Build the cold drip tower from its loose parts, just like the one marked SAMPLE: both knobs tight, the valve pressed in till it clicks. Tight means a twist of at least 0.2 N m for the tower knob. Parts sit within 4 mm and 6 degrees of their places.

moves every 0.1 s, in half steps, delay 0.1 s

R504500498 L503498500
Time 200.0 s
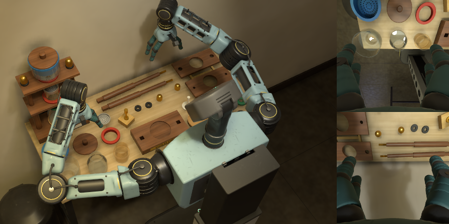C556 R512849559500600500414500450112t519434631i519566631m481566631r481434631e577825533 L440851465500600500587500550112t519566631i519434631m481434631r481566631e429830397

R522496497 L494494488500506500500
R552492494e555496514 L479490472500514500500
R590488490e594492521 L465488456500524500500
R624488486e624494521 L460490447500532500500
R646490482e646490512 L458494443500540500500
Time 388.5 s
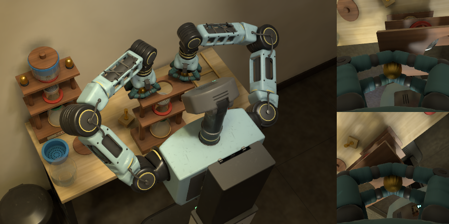C556 R529833511500600500597500476000t519496607i519503607m481504608r481496607e597803535 L492832491500600500595500532000t519506608i519494608m481496607r481504607e451778427

R501498498500658500500t500507495i500490492m500489491r500510492 L499500497501658498500i500510493m500508495r500492494
R502498497500662500500r500511492e517464480 L501500498500662500500t500493494i500511491m500509493r500490492e471540525
R501498498500662500500m500488490 L501500498500662500500t500492494i500512490m500511492r500489491
R501498498500664500500r500511491e513464478 L501500498500662500500
R501498498500664500500t500508494 L501500498500662500500
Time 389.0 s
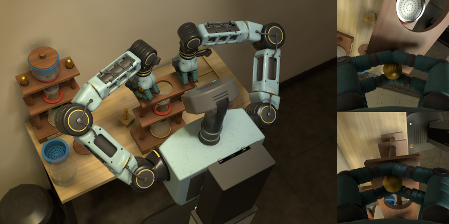C556 R530833511500600500526500403000t519496608i519503607m481504608r481497607e601797531 L492832491500600500573500432000t519505608i519494608m481496607r481504608e445786432

R501498498500664500500e512464475 L501500498501662498500e481536524
R501498498500662500500i500490492m500488490r500510491 L501500498501662498500r500488490
R501498498500662500500t500507494e512462472 L501500498500662500500m500511491
R501498498500662500500r500510492 L501500498500664500500
R501498498500662500500t500507495i500491493m500489491e510462467 L501502498500664500500e489536526
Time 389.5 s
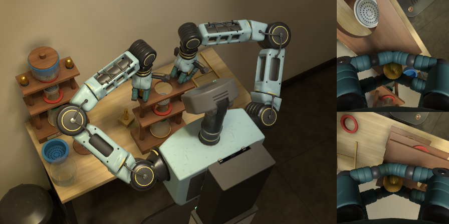C556 R529833511500600500434500425000t519496608i519503607m481504608r481497607e603790526 L492832491500600500484501401000t519504608i519494608m481496608r481506609e441793436

R501500498500664500500i500490492 L499502497500664500500
R501500498500664500500t500508494i500489491m500487489r500512491e510462464 L501500498500662500500
R502500497500664500500t500507495i500491493m500489491r500509493 L501500498500662500500e496520514
R501498498500662500500m500490491 L501500498500662500500e498512511
R501500498500662500500t500506495i500492494m500491492e503480479 L501500498500662500500e500500500
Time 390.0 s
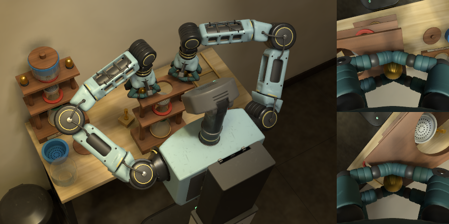C556 R529833511500600500406500535000t519496608i519503608m481504609r481497608e605783520 L492833491500600500402500479000t519504608i519494608m481496608r481506609e439800441

R501500498500662500500m500490492e502492492 L501500498500662500500e500504504
R501500498502662501500e501502503 L501500498500662500500e500498500
R501500498502662501500i500491493e500500500 L501500498500664500500e500506504
R501500498502664501500e501500498 L501500498501664498500e500500500
R501500498500664500500e500500500 L501500498501664498500e500502500
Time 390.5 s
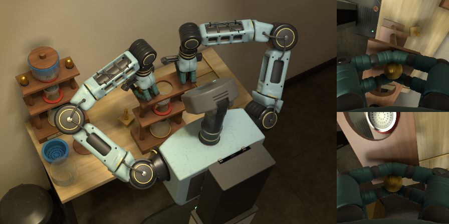C556 R529833511500600500488500599000t519496608i519503608m481504609r481497608e606780517 L492833491500600499437500577000t519504608i519494608m481496608r481506609e439800441

R501500498500664500500m500489491 L501500498501662498500e499498497
R501500498500654500500t500508493i500489490m500487488r500512490 L501500498503654499500
R501500498500614500500t500507495i500491493m500489491r500509493 L501500498502614501500e498508503
L499500497502568501500
R501498498500530500500
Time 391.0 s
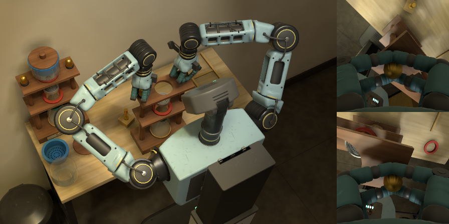C556 R530833511500600500572500569000t519496608i519503607m481504609r481497608e606778514 L492833491500600500524500597000t519504608i519494608m481496608r481506609e439801442

R501500498t500506496i500493495m500491493r500508494 L501500498t500494495i500511492m500509492r500489490
Rt500504497i500495496m500493495r500505496 Lt500495497i500509494m500507494r500491493
Rt500506495i500492494m500490492r500508494
Rt500504497i500495496m500493495r500505496
hold
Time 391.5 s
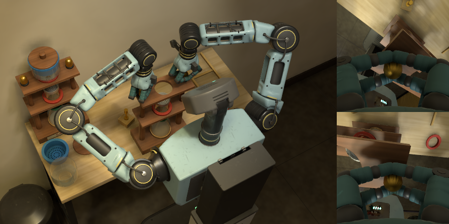C556 R529833511500600500581500559000t519496608i519503608m481504609r481496608e606777514 L492833491500600500536500593000t519505608i519494608m481495608r481506609e439801442

Rt500500499i500499498m500498497r500501498 Lt500498498i500505496m500504496r500495495
Rt500493500i500506500m500505499r500494500 Lt500505500i500497500m500496500r500503499
Rt500489501i500511502m500511500r500489501 Lt500510501i500491501m500490501r500509500
R501498498t500489501i500512502m500512501r500488502 Lt500509501i500491501r500509501
Ri500509502m500509501 Lm500493501r500507501
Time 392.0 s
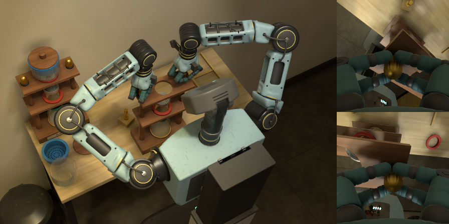C556 R529833511500600500581500559006t519488609i519510608m481510609r481490608e606777514 L492833491500600500536500593006t519512609i519489609m481490608r481511608e439801442

Rt500498500i500504500m500504500r500497500
Rm500501500r500499500
R501500498502492501500 L501500498500492500500
R501498498502452501500 L501500498500454500500
R502498497500408500500 L501498498500408500500e503480488
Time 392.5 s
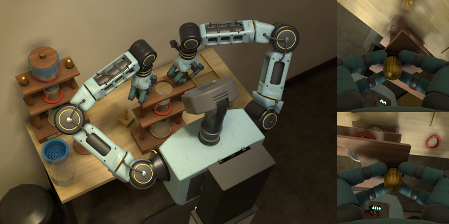C556 R529833511500600500579500561015t519485609i519516609m481516609r481485609e606777514 L492833491500600500534500594014t519515609i519485609m481485609r481516609e439801442

R502498497500372500500 L501498498500372500500
R501500498500354500500 L501498498500354500500e508466479
R501500498500348500500 L501500498500348500500
R501500498500346500500e490538536 L501498498500344500500e513464478
R501500498500344500500 L502498497498344499500
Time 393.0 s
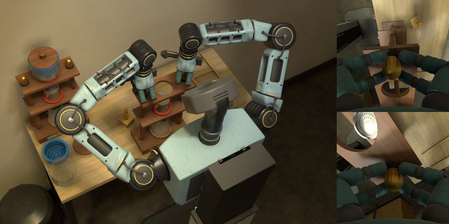C556 R529833511500600500505500600015t519485609i519516609m481516609r481484609e605783520 L492833491500600500451500587014t519515609i519485609m481485609r481516609e440797439

R501500498500344500500e490536529 L501498498498344499500e516464477
R501500498500344500500 L501498498498344499500
R501500498500344500500 L501498498499344502500e519464476
R501500498500344500500e487534527 L501498498499344502500
R501500498500344500500 L501498498499344502500
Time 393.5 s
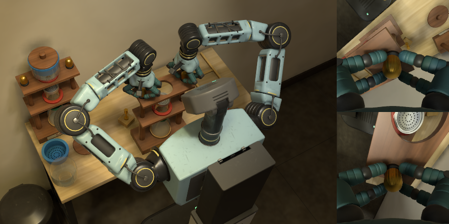C556 R529833511500600500416500554015t519485609i519516609m481516609r481484609e603790526 L492833491500600500400500501014t519515609i519485609m481485609r481516609e442790434

R501500498500344500500e485532521 L501498498500344500500e521464475
R501500498500344500500 L501500498500344500500
R501498498500344500500 L501500498500344500500e527464474
R501498498501344498500 L501498498500344500500
R501500498501344498500e481530517 L501498498500344500500e520474482
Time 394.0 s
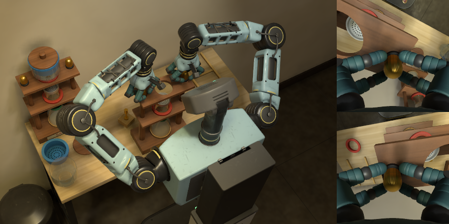C556 R529833511499600500411499454015t519485609i519516609m481516609r481484609e601797531 L492833491500600500450500414014t519515609i519485609m481485609r481516609e447783430

R501500498501352498500e486522513 L501498498500352500500e513484489
R501500498500390500500 L499498497500390500500
L499498497500436500500
hold
L502500497
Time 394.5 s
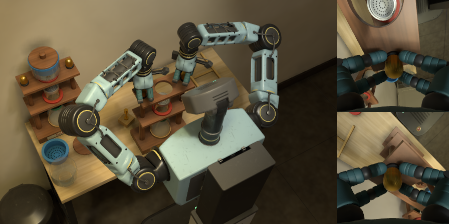C556 R530833511500600500469500405015t519485609i519516609m481516609r481484609e599801533 L492833491501600500525500403014t519515609i519485609m481485609r481516609e450779427

hold
hold
hold
Rt500505500i500495500m500495500r500505500 Lt500495500i500505500m500505500r500495500
hold
Rt500505500i500495500m500495500r500505500 Lt500495500i500505500m500505500r500495500
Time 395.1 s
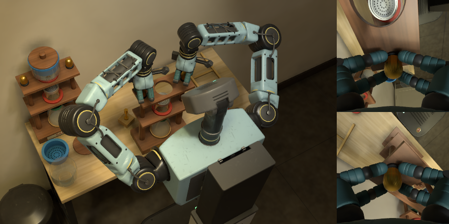C556 R530833511500600500471500404011t519487609i519514609m481514609r481486609e599801534 L492833491500600500527500404010t519513609i519487609m481487609r481514609e450779427

Rt500505500i500495500m500495500r500505500 Lt500495500i500505500m500505500r500495500
Rt500505500i500495500m500495500r500505500 Lt500495500i500505500m500505500r500495500
Rt500505500i500495500m500495500r500505500 Lt500495500i500505500m500505500r500495500
Rt500502500i500497500m500497500r500503500 Lt500499499i500502499m500502499r500498499
Rt500502498i500497497m500497497r500503497 Lt500495496i500508494m500508494r500492494
R501500498500508500500t500503496i500494494m500494494r500506494 L501500498500506500500t500491493i500513489m500512490r500487489
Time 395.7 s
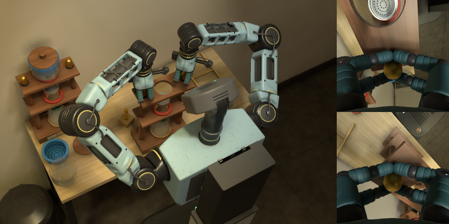C556 R530833511500600500471500404000t519494609i519507609m481507609r481493609e599801534 L492833491500600500527500404000t519506610i519493610m481493609r481507610e450779427

R501500498500546500500t500505494i500492492m500492492r500508492e504486493 L501500498500546500500t500490492i500514488m500513489r500486488
R499500497500590500500t500505496i500492494 L501498498502592501500t500492493i500513489r500487489
R499498497500626500500t500505497m500492495r500508495 L501498498502628501500t500494496i500510493m500508494r500491493
R499498497500644500500t500506496i500491494m500491494r500509494e514466480 L501500498502644501500t500494495i500511492m500509493r500490492e472538528
R501498498500652500500t500507495i500490493m500490493r500510493 L501500498500650500500t500493495i500512491m500510492r500488491
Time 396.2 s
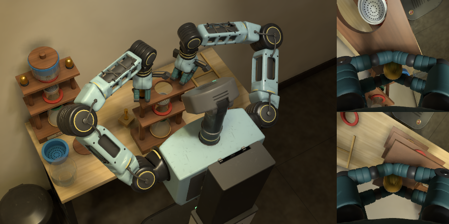C556 R530833511500600499447500415000t519494607i519506607m481506607r481495607e600799532 L492833491500600500500500400000t519504608i519494608m481495607r481506608e447782429

R501498498500656500500t500508494i500489491m500488490r500511491 L501500498500654500500t500492493i500513489m500511490r500487489e479536525
R501498498500656500500 L501500498500654500500
R501498498500656500500e512466475 L501500498500656500500e481534524
R501498498500654500500 L501498498500656500500t500492494m500511491
R501498498500654500500 L501498498500656500500e486534524
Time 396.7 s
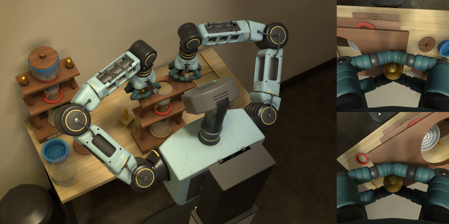C556 R529833511500600500401500512000t519495608i519505607m481506608r481495607e602793528 L492833491500600500410500457000t519504608i519494608m481495607r481506608e443789434

R501498498500656500500e510464471 L499500497500654500500
R501498498500656500500 L502500497500654500500
R502498497500656500500 L502500497500654500500e489534523
R502498497502654501500 L502500497500656500500
R502498497502654501500e508462463 L501500498500656500500e491532523
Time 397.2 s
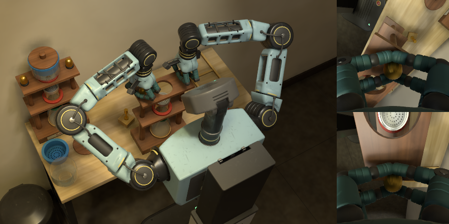C556 R529833511500600500460500592000t519495608i519505607m481506608r481495607e604786523 L492833491500600500417500556000t519504608i519494608m481495607r481506609e440796438

R501498498502656501500 L501500498500656500500e493528519
R501498498500656500500e502474473 L501500498501654498500e497514510
R501498498500648500500 L501500498501648498500
R501498498500608500500 L501498498501608498500
R501498498500564500500 L501498498500564500500
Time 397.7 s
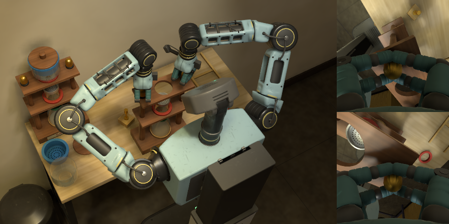C556 R529833511500600500559500581000t519495607i519505607m481506608r481495607e606780517 L493833491500600500506500600000t519504608i519494608m481495607r481506609e439801442

hold
Rt500507496i500491493m500490493r500509493 Lt500495496i500510493m500508494r500491493
Rt500505497i500493495m500492495r500507495
Lt500493495i500511491m500510493r500489491
Rm500492494 L501500498m500510492
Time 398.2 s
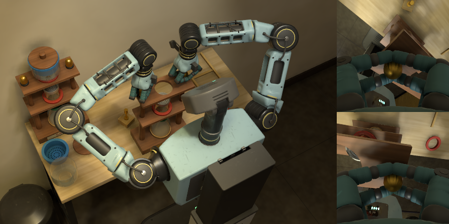C556 R529833511500600500579500562000t519495608i519505607m481506608r481495607e606779515 L492833491500600499533501594000t519504608i519494609m481495608r481506609e439802443

Rt500499499i500499498m500498497r500501498 Lt500500498i500505495m500503496r500495495
Rt500488501i500511501m500510500r500489501 Lt500512501i500491500m500490501r500509500
Rt500485502i500519503m500519502r500480503 Lt500517502i500481502m500480503r500519502
Rt500483502i500520503r500481503 Lt500518502i500481502m500481503r500519502
Ri500513501 Lt500512501i500486501m500486501
Ri500506500r500494500 Li500494500m500493500
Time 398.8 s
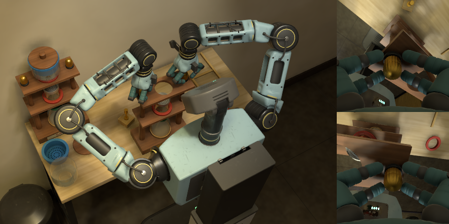C556 R529833511500600500579500562029t519478610i519523610m481522610r481478610e606779515 L492833491500600499533501594028t519522610i519478610m481478610r481522610e439802443

Rm500503500 Lm500497500
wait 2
R501500498500496500500 L501498498502496501500e500494496
R501498498500474500500 L501498498502476501500e501490491
R501498498500446500500 L501498498500452500500
R501498498500410500500 L501498498500428500500
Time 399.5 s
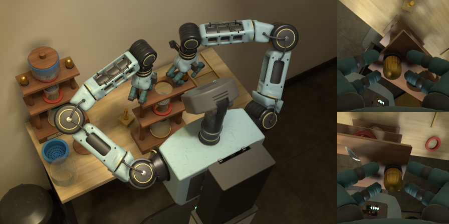C556 R529833511500600500577500564035t519474610i519526610m481526610r481474610e606779516 L492833491500600500531500595036t519526610i519474610m481474610r481526610e439802442

R501500498500380500500e494528531 L499498497500412500500e504480486
R495500497500362500500 L496498495500404500500
R489500496500352500500 L491498492500400500500
R485500489500348500500e476530533 L486498487500400500500e497482473
R486500485500348500500e474530529 L487500483500398500500e498482468
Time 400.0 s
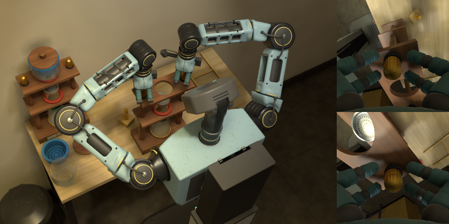C556 R529833511500600500512500599035t519474610i519526610m481526610r481474610e604784521 L492833490500600500476500597036t519526610i519474610m481474610r481526610e439798439

R490500478499348502500e479528525 L490500478500398500500e499480467
R495498476499356502500e480528523 L494498475499404502500e499482469
R499498478499392502500 L497498482500430500500
hold
R501500494
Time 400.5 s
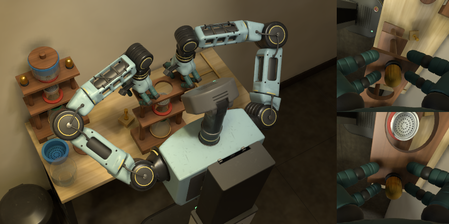C556 R527833508500600500425500566035t519474610i519526610m481526610r481474610e600789526 L490833487500600500422500563036t519526610i519474610m481474610r481526610e438795433

hold
hold
hold
Rt500504499i500495499m500495499r500505499 Lt500495499i500505499m500505499r500495499
Rt500510499i500489499m500489499r500511499 Lt500489499i500511499m500511499r500489499
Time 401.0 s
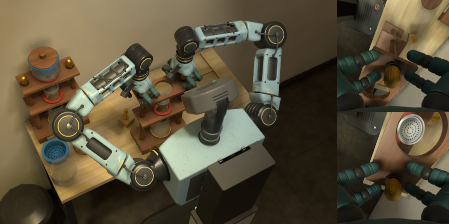C556 R527833507500600500417500556035t519474610i519526610m481526610r481474610e600790527 L490833487500600500418500557035t519526610i519474610m481474610r481526610e438795432

Rt500510499
Rt500504499i500496499m500496499r500504499 Lt500498499i500504499m500504499r500496499
Rt500502497i500496496m500495495r500506495 Lt500499497i500504496m500505495r500495495
Rt500506494i500489491m500487489r500513489 Lt500494494i500510491m500513489r500487489
Rt500511491i500483485m500480483r500520483 Lt500489490i500516485m500520483r500481483
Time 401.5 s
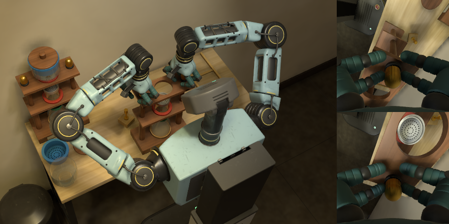C556 R527833507500600500417500556015t519484607i519515607m481519609r481482609e600790527 L490833487500600500418500557016t519517607i519485607m481481609r481518609e438795432

Rt500510492i500485487m500480482r500520482 Lt500490492i500514488m500520483r500480483
Rt500506493i500493495m500481483r500519483 L502496497500498500500i500507496r500481484
Rt500502496i500500501m500483486r500517486 Lt500497496i500501500m500517486r500483486
Rt500500498i500503503m500485489r500515489 Lt500500497i500498502m500515488r500485488
Rt500499498i500504503m500487490r500513490 L503498499500500500500t500501498i500496503m500513490r500487490
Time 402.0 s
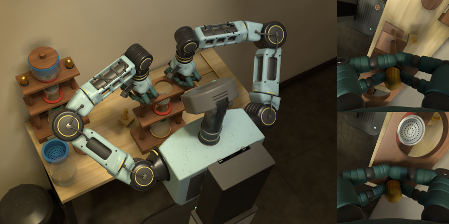C556 R526833507500600499418500557000t519491605i519503599m481517608r481483608e600790527 L489833487500600500418500557000t519509605i519497599m481483608r481517608e438795432

Rt500499498i500504503m500488491r500512491 Li500496503m500512491r500488491
Rt500499499m500488492r500512492 Lt500501499m500512492r500488492
Rt500501498i500501500m500487491r500512491 Lt500500498i500499501m500512491r500488491
Rt500502497i500499499m500486490r500513490 L502498497t500498497i500501499m500513490r500487490
Rt500503497i500498498m500485489r500514489 Li500502498m500514489r500486489
Lt500497496i500502498m500515489r500485489
Rt500502497
Rt500501498i500500501m500486490r500514490 Lt500498497i500500501m500514489r500486489
Rt500500498i500501501r500513490 Lt500499497i500499501m500514490r500486490
Rm500487490 Lm500513490r500487490
Ri500501501m500487491r500512491
Lt500499498
Rm500487490r500513490
Ri500499499m500486490 Lt500499497
hold
hold
Lt500498497
Lm500514490r500486490
Ri500500501 Li500501500
hold
Li500500499
Li500499500m500513490r500487490
hold
Ri500500499 Lt500499498i500499501
hold
Rm500487490
Ri500501500
hold
Rm500486490
hold
Rt500502497i500499500
hold
hold
hold
Rt500501498
Ri500501501
Rm500487491r500513491
hold
Rt500500498
Rr500512491
hold
Rt500502497i500500499m500487490r500513490
Ri500499499m500486490r500514490
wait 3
Rr500513490
hold
Ri500501500
Rt500501498
Rm500487491
R501498498501504498500 L501496498500504500500
R500498500501516498500m500487490 L500496500500516500500
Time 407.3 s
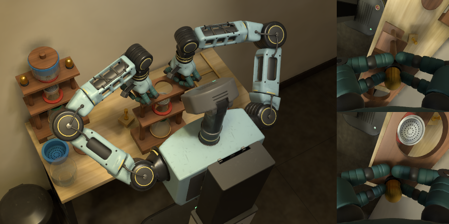C556 R526833507500600499418500557001t519489605i519506602m481517608r481483608e600790527 L490833486500600500418500557001t519511605i519493602m481483608r481517608e438795432

R499496502500528500500 L499498502500530500500
R496496502502538501500 L498498503500540500500
R496496502502544501500 L497498505502544501500
R498498503502546501500 L497498505502546501500
R498496503500546500500 L500498504500546500500e499506506
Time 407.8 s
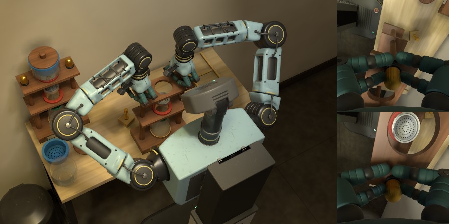C556 R526833508500600500429500570001t519489605i519506602m481517608r481483608e599789526 L489833487500600499429500570001t519511605i519493602m481483608r481517608e438796434

R497496505500546500500 L500498504500546500500
R497496505500546500500e499486490 L500498504500546500500
R499498506500546500500 L501498505500546500500
R500496504500542500500 L501498505500542500500
R501498503501530498500 L502498504502530501500
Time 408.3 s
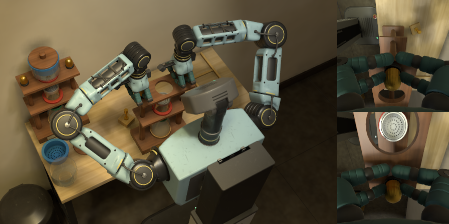C556 R525833509500600500451500587001t519489605i519506602m481517608r481483608e600787525 L488833488500600499451501587001t519511605i519493602m481483607r481517608e437798435

hold
hold
Rm500487491r500512491 L505498499500504500500
hold
hold
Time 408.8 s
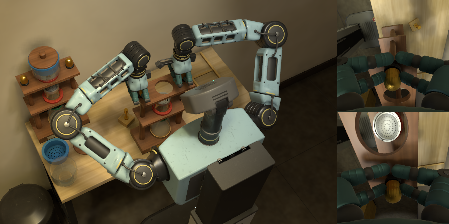C556 R525833509500600500465500594001t519489605i519506602m481517608r481484607e599786524 L488833489500600500465500594001t519511605i519493602m481483607r481517607e437799436

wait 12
Li500500499
hold
hold
R503496499500510500500 Lt500499497
R502496501500520500500
R502496504500528500500
R502496504500530500500 Lt500498497i500501500m500513491r500487490
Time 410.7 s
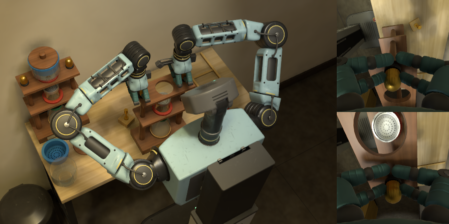C556 R525833510500600500469500595001t519489605i519506602m481517608r481484608e599786524 L488833489500600500465500594002t519511605i519494601m481483607r481517607e437799436

R503496502502522501500 Lm500513490r500486490
hold
R503496499 Lr500487490
hold
Lt500499497i500499501m500513491r500488491
